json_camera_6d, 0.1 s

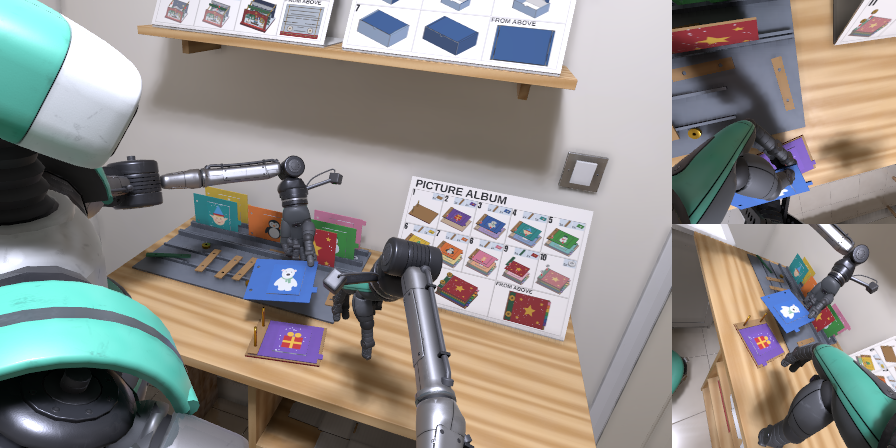R 29 179 782, -8 90 44, -39 -43 81, 86, tips 15 -4 124, 24 97 126, 6 97 125, -10 41 66, -21 39 60. L -55 87 1024, 19 75 -64, 4 -65 -76, 0, tips 15 -40 124, 24 -50 126, 6 -53 125, -10 -43 56, -22 -42 51. Base. Camera 679, 8 -89 -45
{"right": {"position": [0.029, 0.179, 0.782], "rotation": [-0.916, 0.109, -0.387, -0.395, -0.430, 0.812], "gripper": 0.086, "thumb": [0.015, -0.004, 0.124], "index": [0.024, 0.097, 0.126], "middle": [0.006, 0.097, 0.125], "ring": [-0.010, 0.041, 0.066], "little": [-0.021, 0.039, 0.060]}, "left": {"position": [-0.055, 0.087, 1.024], "rotation": [0.981, -0.118, 0.154, 0.040, -0.654, -0.755], "gripper": 0.000, "thumb": [0.015, -0.040, 0.124], "index": [0.024, -0.050, 0.126], "middle": [0.006, -0.053, 0.125], "ring": [-0.010, -0.043, 0.056], "little": [-0.022, -0.042, 0.051]}, "base": [0.000, 0.000, 0.000]}

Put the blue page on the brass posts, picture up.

{"right": {"position": [0.029, 0.179, 0.782], "rotation": [-0.915, 0.108, -0.388, -0.395, -0.431, 0.812], "gripper": 0.085, "thumb": [0.016, -0.004, 0.124], "index": [0.024, 0.097, 0.126], "middle": [0.006, 0.098, 0.125], "ring": [-0.010, 0.041, 0.066], "little": [-0.021, 0.039, 0.060]}, "left": {"position": [-0.029, 0.131, 1.007], "rotation": [0.975, -0.069, 0.212, 0.083, -0.770, -0.633], "gripper": 0.000, "thumb": [0.018, -0.057, 0.118], "index": [0.021, -0.042, 0.123], "middle": [0.005, -0.045, 0.121], "ring": [-0.010, -0.043, 0.056], "little": [-0.022, -0.042, 0.050]}, "base": [0.000, 0.000, 0.000]}
